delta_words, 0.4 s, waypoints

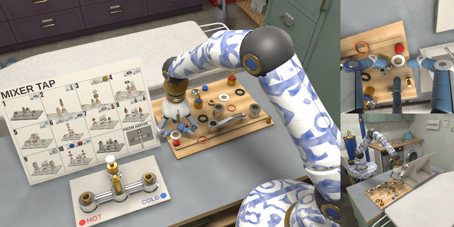R 0 810 679, 0 100 0, -93 0 38, 47, tips 0 -32 133, 27 16 133, -28 15 132. Base. Camera 853, -2 73 68, 100 3 0

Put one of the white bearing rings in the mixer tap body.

R down 34 near 1 tipaway 0 open 1t500500501i500500499m500500500
